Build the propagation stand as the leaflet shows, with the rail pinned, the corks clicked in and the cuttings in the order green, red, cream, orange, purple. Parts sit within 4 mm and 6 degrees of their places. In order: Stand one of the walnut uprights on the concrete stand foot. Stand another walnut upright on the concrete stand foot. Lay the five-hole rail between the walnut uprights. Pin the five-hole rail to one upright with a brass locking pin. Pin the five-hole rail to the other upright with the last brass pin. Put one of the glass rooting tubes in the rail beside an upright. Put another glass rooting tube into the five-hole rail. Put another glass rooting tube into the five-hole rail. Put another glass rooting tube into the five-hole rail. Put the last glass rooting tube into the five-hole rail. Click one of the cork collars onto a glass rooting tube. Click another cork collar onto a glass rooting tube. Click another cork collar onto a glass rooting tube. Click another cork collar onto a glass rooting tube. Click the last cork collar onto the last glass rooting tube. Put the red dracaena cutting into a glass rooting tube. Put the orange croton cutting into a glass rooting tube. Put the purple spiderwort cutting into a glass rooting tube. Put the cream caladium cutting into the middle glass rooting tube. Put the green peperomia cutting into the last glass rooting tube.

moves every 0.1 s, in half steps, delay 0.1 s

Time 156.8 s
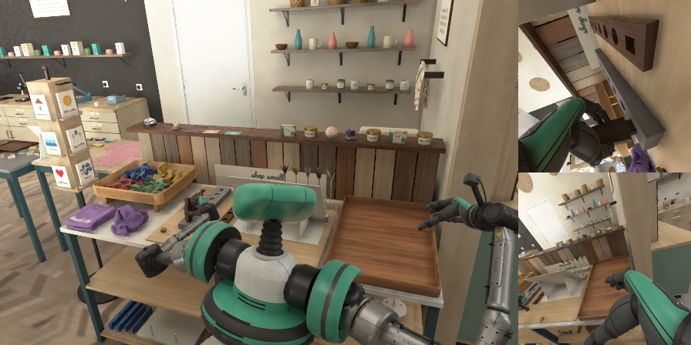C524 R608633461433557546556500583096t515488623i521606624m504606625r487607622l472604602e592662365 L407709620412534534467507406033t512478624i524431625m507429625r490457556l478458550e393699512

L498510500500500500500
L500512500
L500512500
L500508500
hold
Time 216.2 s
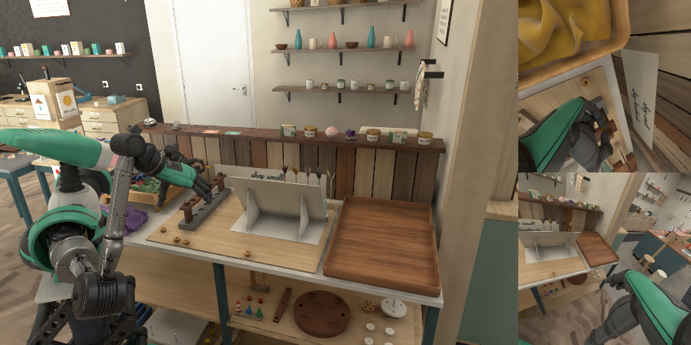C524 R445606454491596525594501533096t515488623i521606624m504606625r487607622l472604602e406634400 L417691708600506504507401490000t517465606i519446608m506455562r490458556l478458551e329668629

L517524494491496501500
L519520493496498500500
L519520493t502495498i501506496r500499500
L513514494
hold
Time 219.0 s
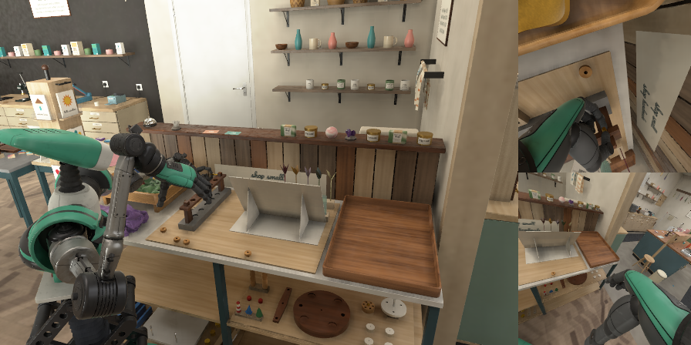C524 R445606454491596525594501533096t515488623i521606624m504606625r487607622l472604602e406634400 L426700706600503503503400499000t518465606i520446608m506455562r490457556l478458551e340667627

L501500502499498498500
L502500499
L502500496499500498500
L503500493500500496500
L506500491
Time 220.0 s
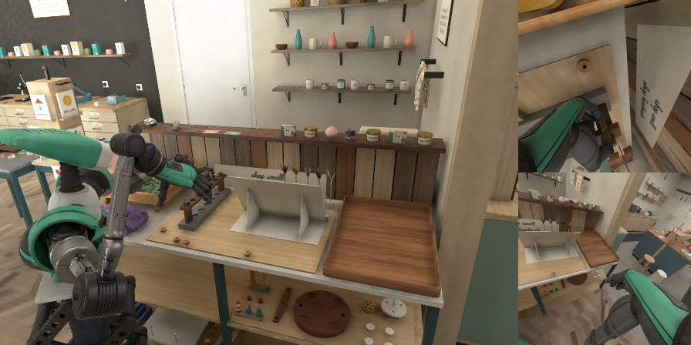C524 R445606454491596525594501533096t515488623i521606624m504606625r487607622l472604602e406634400 L429700704600500503500400500000t518465606i520446608m506455562r490457556l478458551e341669627

L510498494
L507498496
hold
L502500499
hold
Lt501496499i500505498
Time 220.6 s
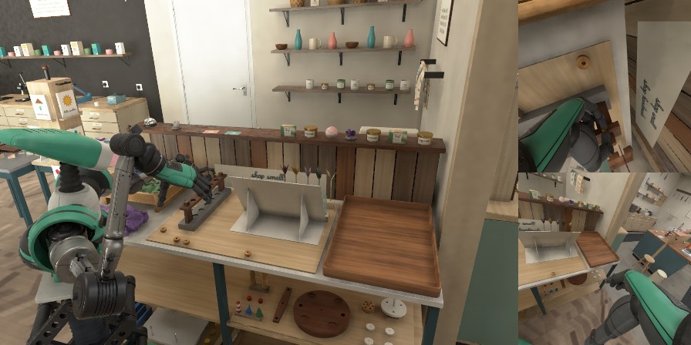C524 R445606454491596525594501533096t515488623i521606624m504606625r487607622l472604602e406634400 L431700703600500503500400500000t519465606i520447608m506455562r490457556l478458551e341669626

Lt500499499i500502499
Lt500501500i500499500
Lt500501500
Lt500502500i500498500
Lt500503501i500498500
Lt500505501i500493500m500500501r500500501l500500501
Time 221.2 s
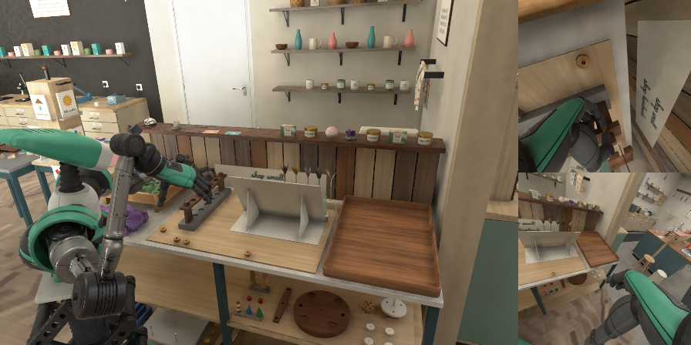C524 R445606454491596525595501533096t515488623i521606624m504606625r487607622l472604602e406634400 L431700703600500503500400500002t519467606i520445608m506455562r490457556l478458551e342669626

Lt499504500i499492500m500501505r500502504l500502504
Lt499501500m500502507r500501503l500501503
Li498497500m500502507r500502506l500501504
Lm500500506
L490498504m500500505r500500504l501502504
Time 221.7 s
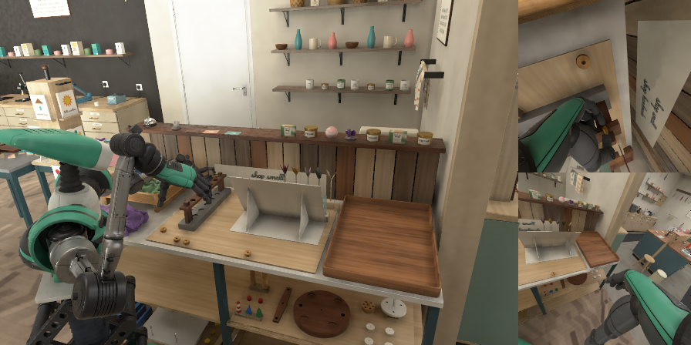C524 R445606454491596525594501533096t515488623i521606624m504606625r487607622l472604602e406634400 L431700703600500503500400500009t518470607i518437608m506457570r490459561l478459555e342669626

L479496508r500500502l501502503
L477494512r500500502l501501503
L479496511
L486498508r500500502
Ll500500501
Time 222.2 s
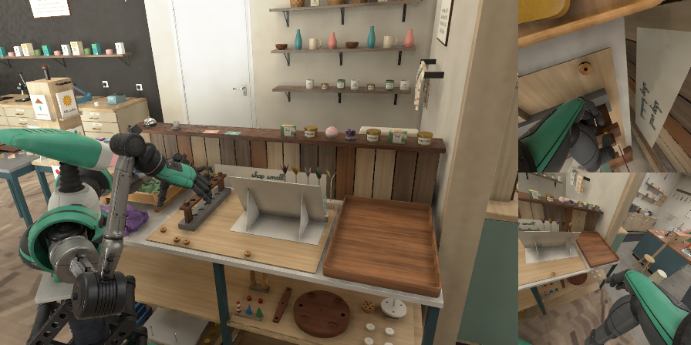C524 R445606454491596525594501533096t515488623i521606624m504606625r487607622l472604602e406634400 L426699705600500503500400501009t518470607i518436608m507457574r490459565l479461559e339668627

hold
hold
Lt500495500i501505500
hold
Li501505500
Li501505500
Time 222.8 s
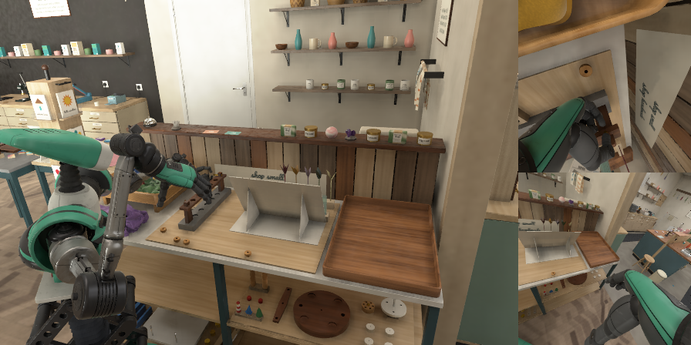C524 R445606454491596525594501533096t515488623i521606624m504606625r487607622l472604602e406634400 L426699706600500503500400500003t518466607i519440608m507457574r490459566l479461560e340668627

Lt500499500i500505500
Lt500498500i500505500
Lt500497500i500505500
Lt500497500
Lt500497499
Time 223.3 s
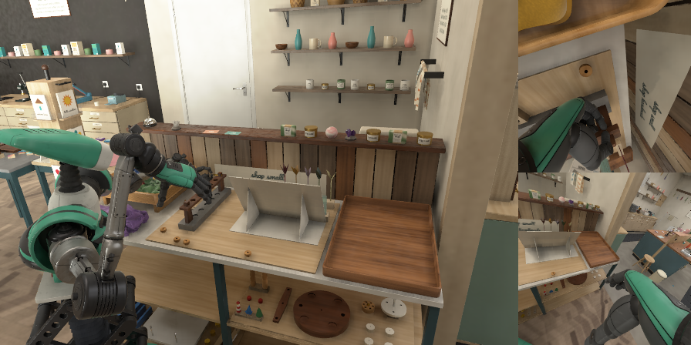C524 R445606454491596525594501533096t515488623i521606624m504606625r487607622l472604602e406634400 L426699705600500503500400500000t518463607i519447608m507457574r490459566l479461560e340668627

Lt499496499
L502500499t500495499
L505500497
L507500496t501499499i501503498
L508500498t500496497i501506496m500500498r500500498l500500498
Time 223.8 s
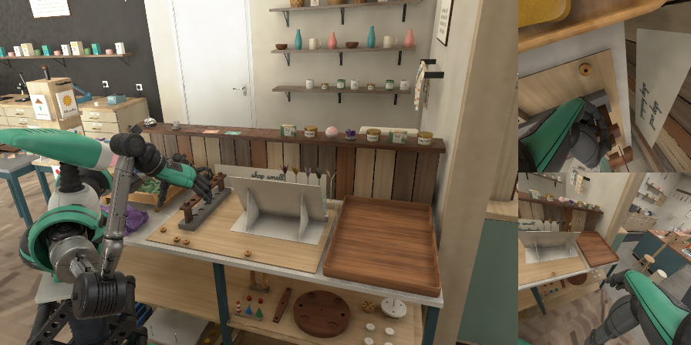C524 R445606454491596525594501533096t515488623i521606624m504606625r487607622l472604602e406634400 L427700705600500503500400500000t518459607i519448609m507457574r490459566l479461560e340668627

L508500498t501494496i502509495m500500497r500500497l501500497
L507498496t501493496m500500497
L509498495m500500497r500500497l501499497
L510500496t501492496m500500497r500500497
L508500498m500500497l500500498
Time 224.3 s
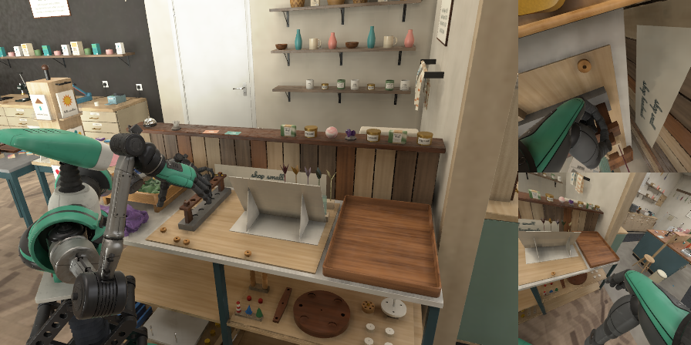C524 R445606454491596525594501533096t515488623i521606624m504606625r487607622l472604602e406634400 L429699704600500503500400500000t517460606i519450608m507457569r490459562l479460556e341668627

L507500496m500500497r499500497l500500498
L507500496t501495497i501505497m500500497l500500498
Lt501496498i501504498m500499498r500499498
Lm500499500r500499499l500499500
Lr500499500
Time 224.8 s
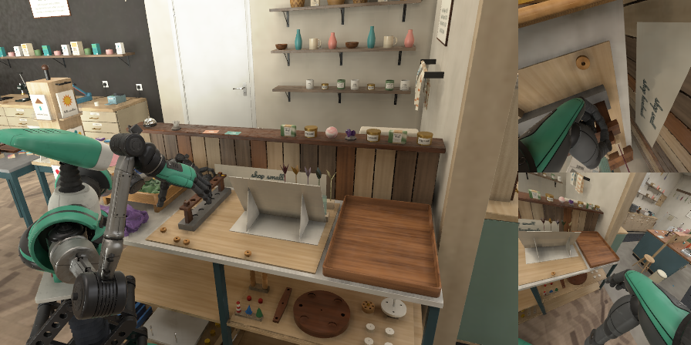C524 R445606454491596525594501533096t515488623i521606624m504606625r487607622l472604602e406634400 L430699704600500503500400500000t518460606i520450608m507456566r490459559l479460553e342668626

Lm500500502r500500501l500500501
L489498502
L468494505r500500501
L456492506501504502500i500504497
L458494500505508509500t501494497m500500499r500500499
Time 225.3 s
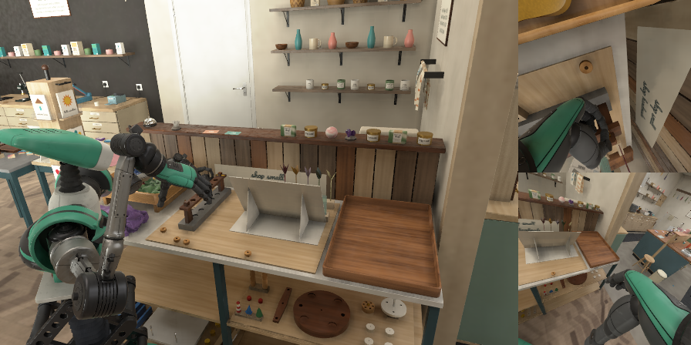C524 R445606454491596525594501533096t515488623i521606624m504606625r487607622l472604602e406634400 L425699704600501502501400500000t518460607i520450608m507456568r490459560l478460554e337669627

L465498493509512518500i501505496m500500498r500499499l500499499
L476498487511516526500t501493496i501506496r500499498
L483496480514518531500t501493496m500500498l500499498e480480510
L485490476515516533500t501492496i501507496m500499498r500499498e476480510
L482490471514516531500m500499498l500499498
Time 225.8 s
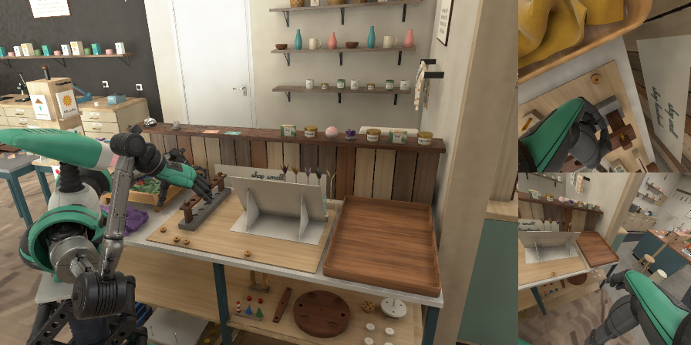C524 R445606454491596525594501533096t515488623i521606624m504606625r487607622l472604602e406634400 L418699700596525490524404487000t518460606i520450607m507456565r490458558l478459552e330666629

L476488465516516530500m500499498r499499498
L475490464516514530500
L477494467513512525500t501493496i497504497
L484496474509508518500
L493498488
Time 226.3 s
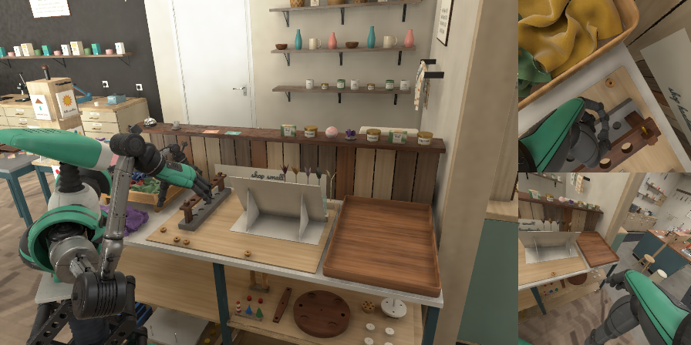C524 R445606454491596525594501533096t515488623i521606624m504606625r487607622l472604602e406634400 L412698691586549485544415472000t517459606i521450607m507455563r489457556l478458551e322663631

L498500497501502502500i500507496
L500500500t502492496
hold
hold
Lt502493496i499506496
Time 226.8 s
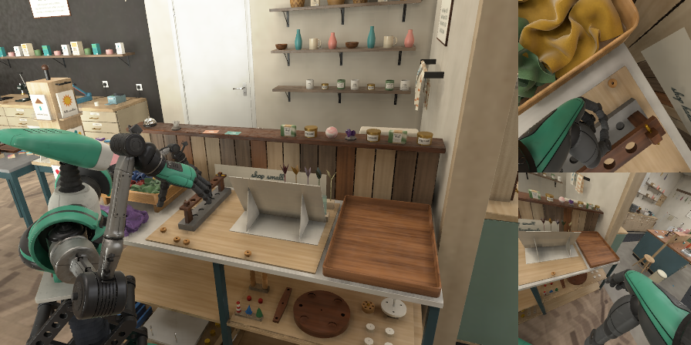C524 R445606454491596525594501533096t515488623i521606624m504606625r487607622l472604602e406634400 L411698691585550485545415471000t517459606i522450607m507455563r489457556l478458551e321662631

R499494498 L498494501t501493496
R497482499e494482499 L499480503e507492496
R496466500e492466498 L499464503e511484491
R494452499501500497500e498458504 L497450499e513476490
R496452498e501458506 L498452497500500500500e513474490
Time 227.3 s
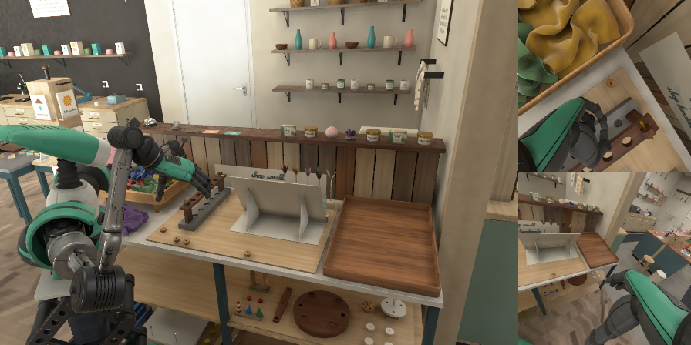C524 R445601454491596525594500533096t515488623i521606624m504606625r487607622l472604602e406630400 L411692691585550485545415471000t517459606i521450607m507455563r489457556l478458551e322660630

R500456500e498458504 L500456500e511470491
R503464501e496460500 L501464502e509468492
R503466501e494462499 L503466501e509470492
R502466499e494464499 L500466500e509470492
R500462500e496460500 L499464498e509470492
